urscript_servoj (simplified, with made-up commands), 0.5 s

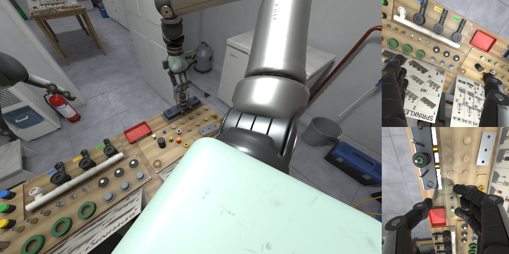R joints -16 125 8 105 -70 31 -43, 441 -494 231, -2 2 -100, -94 33 2, 42, tips 0 -29 145, 23 22 146, 0 31 147, -23 23 146. L joints 133 -14 -121 57 -83 57 -118, 557 -67 363, 0 0 -100, 0 -100 0, 126, tips 0 76 145, 23 -74 147, 0 -74 147, -23 -74 147. Torso joints 729. Camera 95 -66 621, 33 -52 -79, -84 -54 0
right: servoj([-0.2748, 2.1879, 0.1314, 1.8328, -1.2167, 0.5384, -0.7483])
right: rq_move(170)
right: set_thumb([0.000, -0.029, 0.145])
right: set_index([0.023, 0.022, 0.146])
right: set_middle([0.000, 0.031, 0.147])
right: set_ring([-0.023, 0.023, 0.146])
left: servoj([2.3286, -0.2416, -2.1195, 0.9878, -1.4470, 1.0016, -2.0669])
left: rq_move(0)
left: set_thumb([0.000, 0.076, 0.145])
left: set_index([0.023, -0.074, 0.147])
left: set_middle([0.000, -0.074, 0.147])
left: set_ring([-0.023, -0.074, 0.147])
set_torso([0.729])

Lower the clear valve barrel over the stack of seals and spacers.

right: servoj([-0.4570, 2.2349, 0.0888, 1.5225, -1.1394, 0.6207, -0.9574])
right: rq_move(200)
right: set_thumb([0.000, -0.018, 0.142])
right: set_index([0.023, 0.019, 0.145])
right: set_middle([0.000, 0.017, 0.144])
right: set_ring([-0.023, 0.020, 0.145])
left: servoj([2.3292, -0.2408, -2.1182, 0.9894, -1.4475, 1.0010, -2.0663])
